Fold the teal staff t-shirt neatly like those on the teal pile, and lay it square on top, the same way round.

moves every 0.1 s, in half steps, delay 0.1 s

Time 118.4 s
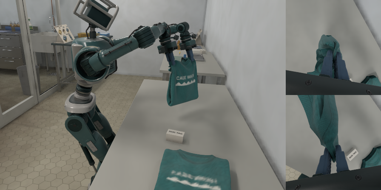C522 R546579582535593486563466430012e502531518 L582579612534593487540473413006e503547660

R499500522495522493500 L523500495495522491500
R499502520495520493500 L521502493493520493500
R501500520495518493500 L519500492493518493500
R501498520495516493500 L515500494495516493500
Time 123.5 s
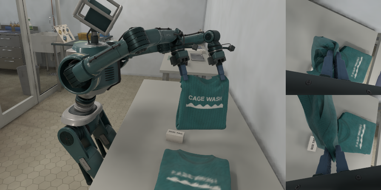C522 R552579508526589461515457411011e494529469 L599579514526589462487464408006e533551586

B504490490
B504490490
B503490490
B503490490
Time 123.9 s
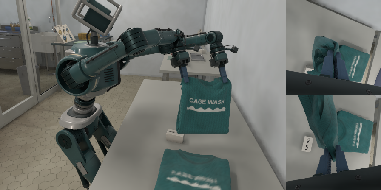C522 R551579499525589461512457411011e492529461 L598579503525589461484464408006e535551577

B503490489
B504490489
B504490490
B504490491
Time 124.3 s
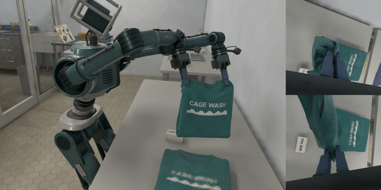C522 R550579491524589460510457410011e490529456 L597579494524589460481464409006e536551571

B503490491
B503491491
B503491491
B503492491
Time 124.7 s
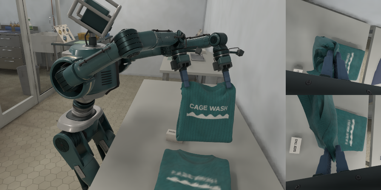C522 R549579484523589459507457410011e488529450 L596579486523589459479464409006e537551564

B503493492
B502493493
B502494494
B502495495
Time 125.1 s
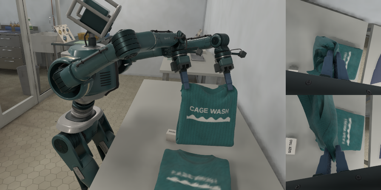C522 R548579477521589459505457410011e485529444 L595579478521589459477464410006e538551557

B502496496
B501496497
B501497497
hold
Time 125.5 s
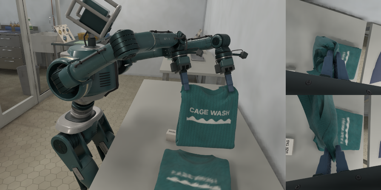C522 R547579475521589459504457410011e485529442 L595579475521589459476464410006e538551554

B500499499
hold
hold
hold
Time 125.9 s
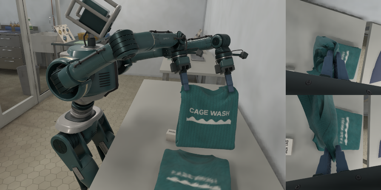C522 R547579474521589459504457410011e484529442 L594579474521589459476464410006e538551554

hold
hold
hold
hold
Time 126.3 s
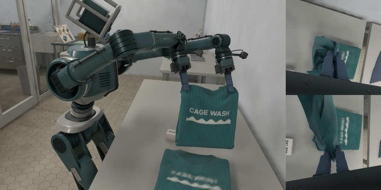C522 R547579474521589458504457410011e484529442 L594579474521589459476464410006e538551554

hold
hold
hold
hold
hold
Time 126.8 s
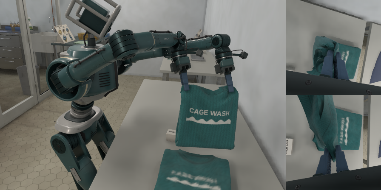C522 R547579474521589458504457410011e484529442 L594579474521589459476464410006e538551554

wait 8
B498495500
B494487500
B490479500
B488473500
B487471500
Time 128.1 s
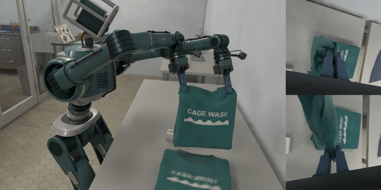C522 R543579470521589458504457410011e481529438 L591580471521589458476464410006e534551550

B488473500
B490479500
B494486500
hold
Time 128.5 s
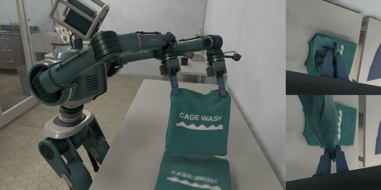C522 R533579461521589459504457410011e471529428 L581579461521589459475464410006e524551540

B501495495
B504489487
B506480478
B507473471
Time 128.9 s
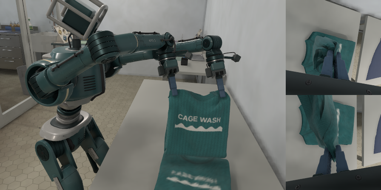C522 R532579457520588458503456410011e469529425 L580579457520588458474463411006e524551536

B507469467
B508468465
B508469466
B508471469
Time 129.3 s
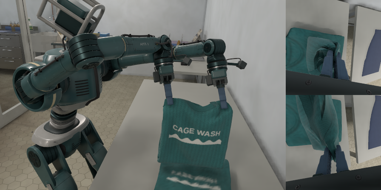C522 R523579430516589456493457410011e456529404 L570579424516589456465464414005e524551507

B506476474
B504484482
B502492490
hold
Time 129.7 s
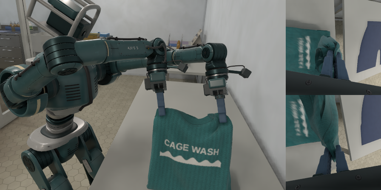C522 R516579413513589456487457411011e448529394 L563579404513589456459464416005e522551493

hold
hold
hold
hold
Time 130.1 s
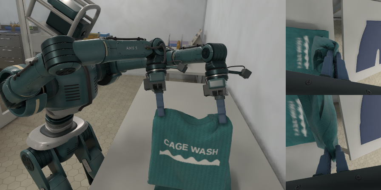C522 R516579414513588455487457411011e449529394 L563579405513589455459464416005e523551494

hold
hold
hold
hold
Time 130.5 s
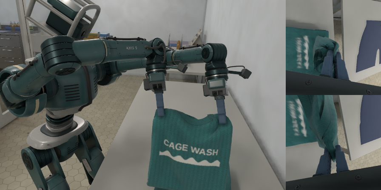C522 R516579414513589455487457411011e449529394 L563579405513589455459464416005e523551494

hold
hold
hold
hold
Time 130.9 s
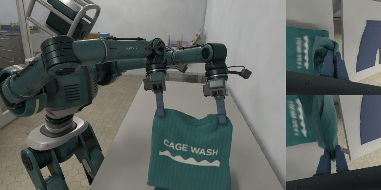C522 R516579414513589455487457411011e449529394 L563579405513589455459464416005e523551493

hold
hold
hold
hold
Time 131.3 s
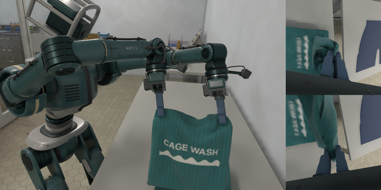C522 R516579414513589455487457411011e449529394 L563579405513589455459464416005e523551493

hold
hold
hold
hold
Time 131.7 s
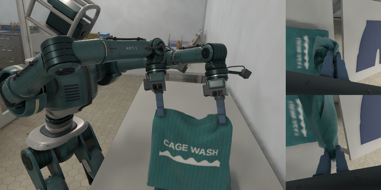C522 R516579414513589455487457411011e449529394 L563579404513589455459464416005e523551493

hold
hold
hold
hold
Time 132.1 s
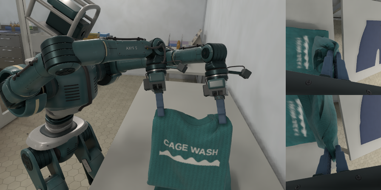C522 R516579414513589455487457411011e449529394 L563579405513589455459464416005e523551493

hold
hold
hold
hold
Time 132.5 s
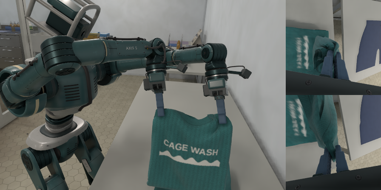C522 R516579414513589455487457411011e449529394 L563579405513589455459464416005e523551493

hold
hold
hold
R501502496498502500500 L501500496498502500500
R503504492496502499500 L501502490496504499500
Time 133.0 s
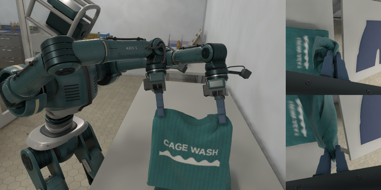C522 R516580413512588455486456411011e449529394 L563579404512588455458463417005e523551493

R504504488496502499500 L502504486496504497500
R502504486494502499500 L502504482494502497500
R502504486494502497500 L503504480492500499500
R504506486492502497500 L503506480492502499500
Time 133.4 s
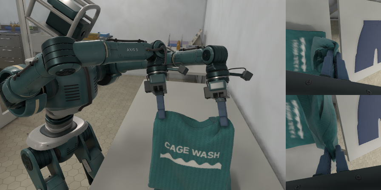C522 R517581411512586451485453413011e449529394 L563580401513586451457460419005e522553492

R504506482492502499500 L505506478492502499500
R504506482492500501500 L505506478492500499500
R505504480492500499500 L503506476492500499500
R504506482490502499500 L503506476490502499500
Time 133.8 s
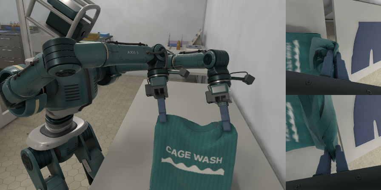C522 R518582407512584447485449415011e449529394 L564582397513584447456457421005e521554490

R503506480490502499500 L503506476490502499500
R505506480492502499500 L505506478492502499500
R505506480492502499500 L503506476492502499500
R505506480492502499500 L501506476490500499500
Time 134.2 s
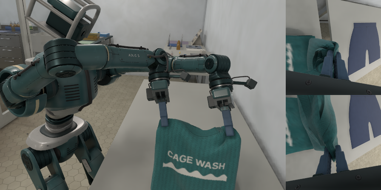C522 R519583403512580442483444419011e450530394 L565583392512580442455452425005e520556487

R504506482492500499500 L503506478490500499500
R504506482492500499500 L505506480492500501500
R502504484492500499500 L503504480494502501500
R502504486494502499500 L502504482494502499500
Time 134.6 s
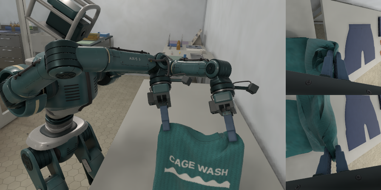C522 R520585399512576437483439423011e450531394 L565585387512576437455447428005e517558482

R504504488494502499500 L504504486494500499500
R503502490494500501500 L504504488494500499500
hold
R500500498
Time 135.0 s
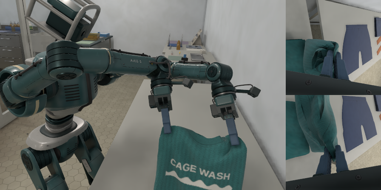C522 R520585397512574434483436425011e451531394 L566586384512574434454445430005e516559480

R500500500
hold
hold
hold
hold
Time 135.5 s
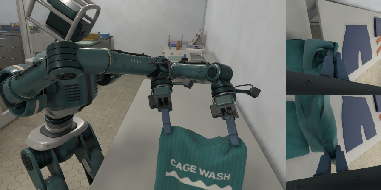C522 R520585397512574434483436425011e451532394 L566585384512574434454445430005e516559480

R500498502
hold
hold
R500500500
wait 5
R501502506 L503502506
R504504513 L507502511
R506506515 L508504515500500500500
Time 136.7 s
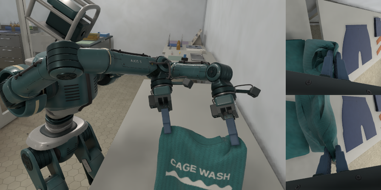C522 R520586398512574434483436425011e451532395 L566586385512574434454445430005e517559482

R506506515 L504504515
R504506515500502498500 L504508515502500500500
R504508515e507498511 L504510515
R504510517502500498500e507500511 L504512517
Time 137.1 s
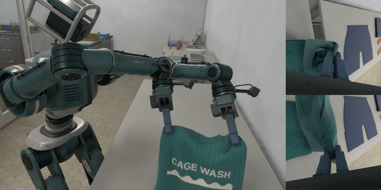C522 R522587400512574434482436425011e453533397 L567587388512575435454446430005e519560485

R506512519e507504511 L504512517502500500500
R506514519502500500500 L504514519
R506514519502500500500 L506514519502500498500
R505516521502500498500 L505518521502500498500
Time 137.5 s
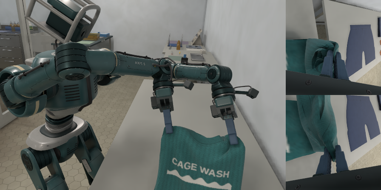C522 R523590404512575435482438424011e455534399 L568589391512576436455446429005e522562489

R505520521504500499500 L505520521504502501500
R505524521504500499500 L505522521504502501500
R505524521506500499500 L505524521506500501500e508502517
R505526523506502499500 L505526521506500499500
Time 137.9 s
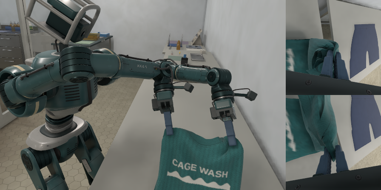C522 R524594408513577437482440422011e457536401 L570594396512577438454449428005e525564494

R505528523506502499500 L507526523506502499500
R507528525506500499500 L507528525506502499500
R509528525508500499500 L509528527506502499500
R509528527508500499500 L506528529508500499500
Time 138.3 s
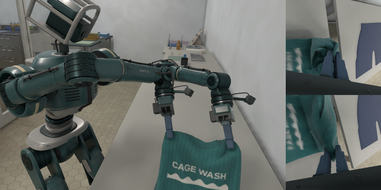C522 R525601414513580442481444419011e460541403 L571600401512580442453453425005e527566499

R508530529508502499500 L506530529508500499500
R508530531508502499500e512512516 L508530529508502499500
R508532531508500497500 L510532532510502497500
R508532531510500497500 L510532534510500497500
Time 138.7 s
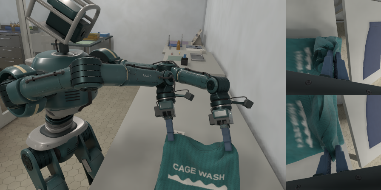C522 R527607420513584447480450416011e463544405 L573607408513584447452458423005e529568502

R508532533510500497500 L508534531510500497500
R508532533510500497500 L508532531510500499500
R508532531510500497500 L508532531510500499500
R508530529512500498500 L508530531510502497500
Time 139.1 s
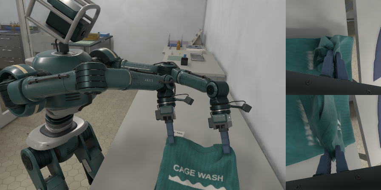C522 R529614427514587453479456413011e465549407 L575614415514587453452464420005e530570506

R508530529512500498500 L508530529512502498500
R508530529510502497500 L509530527512500498500
R508530529510502497500 L509530527512500498500
R506528529512500500500 L508528529510500499500
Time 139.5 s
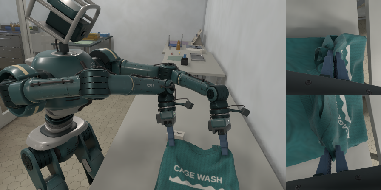C522 R531621434515590460477464410011e467554409 L577620421515591461451472417005e531572508

R509528527512500500500 L507528527510500499500
R509528525512500498500 L507526525512502498500e500498502
R507526523512500498500 L507526525512502498500
R505524521512500498500 L507524523512500500500
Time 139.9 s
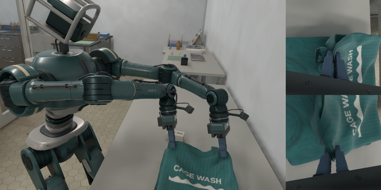C522 R532626439516593467477471407011e468557410 L578626426516593467450479416005e531573509

R505526521510500497500 L507526523512500500500
R505524521510500499500 L505524521512500498500
R505522521510500499500 L505524521510500497500
R506522519510500499500 L504522519510500499500
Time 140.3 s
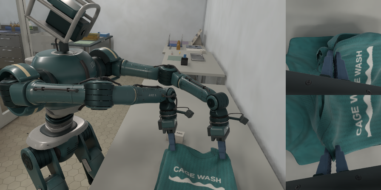C522 R534632443517595475477479405011e469561410 L580631431517596475450487414005e531573508

R506520517510500497500 L504520517510500499500
R504520515510500497500e500508500 L504518515508500497500
R504518515508500499500 L504520515508500497500e501502496
R504516515508500499500 L504518515508502499500
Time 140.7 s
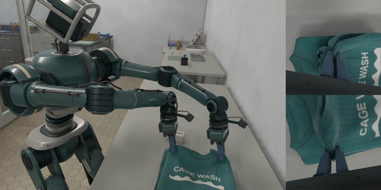C522 R535636447518597482477486404011e469564411 L580636434518597482450493414005e530575508

R502514512508500499500 L503512510508502499500
R501516508508500499500 L501518510508500499500
R503514508508500499500 L503514510508500499500
R503514508506500499500 L503512510506500499500
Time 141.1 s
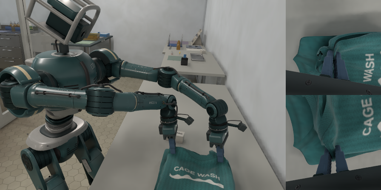C522 R535640450518597487477492403010e469567411 L581639437518597487449499414005e530575506

R503512506504500499500 L501512508506500499500
R501508504504500499500
hold
hold
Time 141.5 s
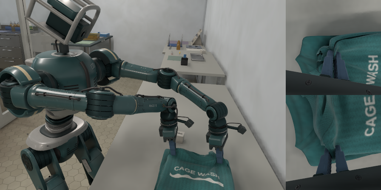C522 R536642451519598491477496403010e469569410 L581642439519598491449502414005e530576505

R500500502
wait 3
L502502502
hold
hold
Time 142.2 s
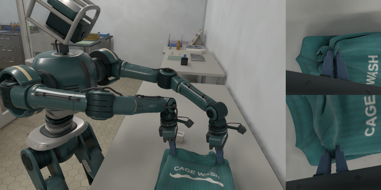C522 R536642451519598491477496403010e469569410 L581642439519598491449502414005e530576505

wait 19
R500502500 L500502500
L502504500
hold
R500502500 L500502500
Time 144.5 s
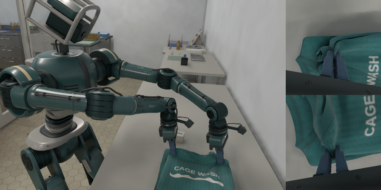C522 R536642451519598491477496403010e469569410 L582642439519598491450502414005e530577505

L500504500
hold
R502502500 L500504500
hold
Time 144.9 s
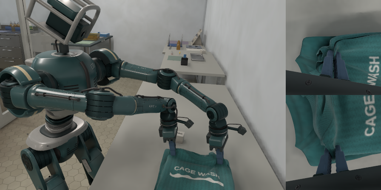C522 R536642451519598491477496403010e469569410 L582643439519598491450502414005e529577505

R500502502 L500504500
hold
R500502500
L502502498
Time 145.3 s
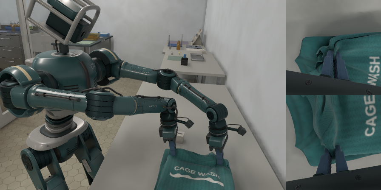C522 R536642451519598491477496403010e469569410 L582643439519598491449502414005e529577505

R500502500
L500502500
hold
hold
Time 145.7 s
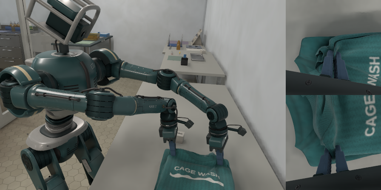C522 R536643451519598491477496403010e469569410 L582643439519598491449502414005e529577504

hold
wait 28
R502502502500500500514 L502502502500500500514
R501504504500502500511 L503502504500500500511
R501504506 L505502507
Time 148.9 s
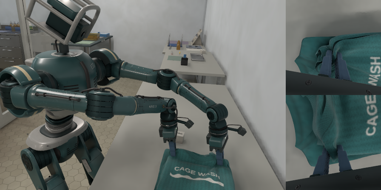C522 R536643452519598491476496403022e469570411 L582644439519598491449502414016e529578505

R501502506498500500505 L503502504498500500505
R501500506 L503502504
R501502506500500500507 L503502506498500502505
R503502506 L503500504
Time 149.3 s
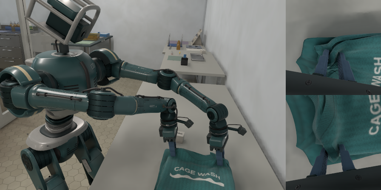C522 R536643453519598490476495403033e470570412 L583644440518598490449501414026e530578506

R503502506500500500505 L503500504500500500505
R501502506 L503502504500500500500
R501502506498500502505 L503502506498500500505
R501502506 L503502504
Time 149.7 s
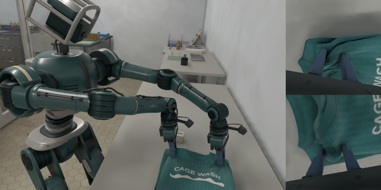C522 R537644454519598490476495403042e470570414 L584644441518598490450500414035e530578507

R501502506500500500506 L503502504500502502506
R501502504 L503500506
R501500506500500500505 L501500506500500500505
R503500508 L503500506498500500500
